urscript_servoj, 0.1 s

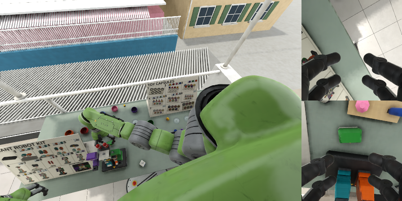R joints -35 5 60 22 149 122 -86, 411 95 103, -27 5 -96, -18 -98 0, 49, tips 18 -33 147, 18 32 147, -18 33 147, -18 -32 147. L joints 48 -27 66 68 129 135 30, 324 466 143, 0 1 -100, -62 78 1, 32, tips 18 24 147, 18 -24 147, -18 -24 146, -18 24 147. Torso joints 834. Base. Camera 93 -38 851, 48 -32 -82, -55 -84 0
servoj([-0.6142, 0.0873, 1.0497, 0.3890, 2.6031, 2.1322, -1.5019]) # right
rq_move(157) # right
set_thumb([0.018, -0.033, 0.147]) # right
set_index([0.018, 0.032, 0.147]) # right
set_middle([-0.018, 0.033, 0.147]) # right
set_ring([-0.018, -0.032, 0.147]) # right
servoj([0.8311, -0.4737, 1.1475, 1.1898, 2.2559, 2.3566, 0.5304]) # left
rq_move(189) # left
set_thumb([0.018, 0.024, 0.147]) # left
set_index([0.018, -0.024, 0.147]) # left
set_middle([-0.018, -0.024, 0.146]) # left
set_ring([-0.018, 0.024, 0.147]) # left
set_torso([0.834])
set_base([0.000, 0.000, 0.0000])

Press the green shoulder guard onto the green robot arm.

servoj([-0.6144, 0.1109, 0.9878, 0.3933, 2.6319, 2.0811, -1.4786]) # right
rq_move(125) # right
set_thumb([0.018, -0.040, 0.147]) # right
set_index([0.018, 0.040, 0.147]) # right
set_middle([-0.018, 0.040, 0.147]) # right
set_ring([-0.018, -0.040, 0.147]) # right
rq_move(191) # left
set_thumb([0.018, 0.023, 0.146]) # left
set_ring([-0.018, 0.023, 0.147]) # left
set_base([0.000, 0.000, -0.0002])
